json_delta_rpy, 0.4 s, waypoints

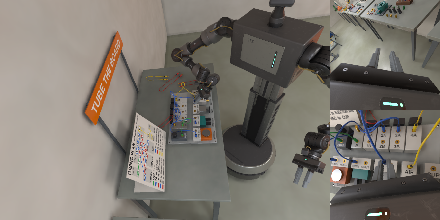R 334 -292 979, 57 -29 -77, -48 -88 -3, 12. L 448 467 1087, 86 24 -45, -8 -81 -59, 28. Base. Camera 978 402 2083, -31 -56 -77, -74 65 -18

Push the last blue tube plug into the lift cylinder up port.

{"right": {"position": {"x": -9.5, "y": -8.6, "z": -33.6}, "rotation": {"roll": -2.0, "pitch": -0.1, "yaw": -1.4}, "grip": 0.00}, "left": {"position": {"x": 0.4, "y": 0.2, "z": -0.3}}}
